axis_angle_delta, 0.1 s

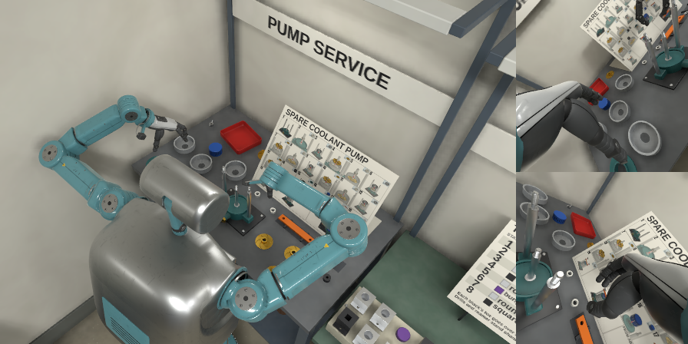R 507 -28 155, 0 0 -100, 90 43 0, 40, tips 15 19 124, 24 73 125, 6 74 125. L 422 369 201, 0 0 -100, -92 39 0, 96, tips 15 12 123, 24 -105 124, 6 -106 125. Base. Camera -222 -476 1240, 53 37 -76, 60 -80 3

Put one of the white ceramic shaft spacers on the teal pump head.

right position: 0.8 -0.2 -5.5; rotation: 0.00 0.00 1.00 6.0; gripper: 3.4; thumb: 0.0 0.6 0.0; index: 0.0 -0.2 0.0; middle: 0.0 -0.3 0.0
left position: -0.5 -0.2 -5.2; rotation: 0.00 0.00 -1.00 5.5; thumb: 0.0 0.0 0.0; index: 0.0 0.0 0.0; middle: 0.0 0.0 0.0
base: 0.0 0.0 0.0
